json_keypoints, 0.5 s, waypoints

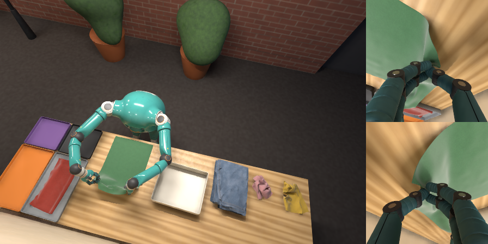R 645 -126 926, 3 31 -95, -91 39 10, 0, tips 0 -6 145, 12 6 145, -12 4 146. L 644 121 926, 3 -30 -95, 91 40 -10, 0, tips 0 6 145, 12 0 145, -12 -4 147. Base. Camera 848 501 2483, -48 -6 -87, -23 97 5
{"right": {"points": [641.4, -163.0, 1040.3, 654.0, -129.8, 925.2, 635.7, -121.9, 927.2], "thumb": [0.0, -5.7, 144.8], "index": [11.5, 6.2, 145.4], "middle": [-11.5, 4.0, 145.9]}, "left": {"points": [639.8, 157.8, 1040.1, 652.8, 125.2, 924.9, 634.5, 117.2, 926.8], "thumb": [0.0, 5.9, 145.0], "index": [11.5, -0.3, 145.0], "middle": [-11.5, -3.6, 147.1]}, "base": [0.0, 0.0, 0.000]}

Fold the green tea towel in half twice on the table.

{"right": {"points": [600.3, -185.4, 1063.7, 622.0, -129.4, 959.3, 602.5, -125.1, 959.5], "thumb": [0.0, 18.8, 129.1], "index": [11.5, -12.5, 136.2], "middle": [-11.5, -15.5, 135.3]}, "left": {"points": [600.0, 180.6, 1061.0, 622.4, 125.2, 956.4, 602.9, 120.8, 956.5], "thumb": [0.0, -18.9, 129.7], "index": [11.5, 16.2, 135.3], "middle": [-11.5, 18.1, 135.1]}, "base": [0.2, 0.0, 0.000]}
